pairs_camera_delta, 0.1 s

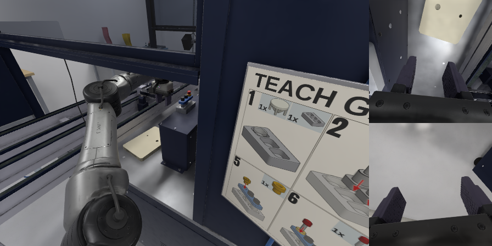R 72 745 228, 0 84 54, -9 -54 84, 94. L -107 -112 841, 0 84 54, -86 -28 43, 46. Base. Head 85 33. Camera 1378, 0 -84 -54

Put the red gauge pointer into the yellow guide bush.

R: position x=+0 y=+0 z=+0 | L: position x=-20 y=+29 z=-2 rotation rx=-0.2 ry=+0.1 rz=+0.1 | base forward=+0 left=+0 turn_left=+0.0
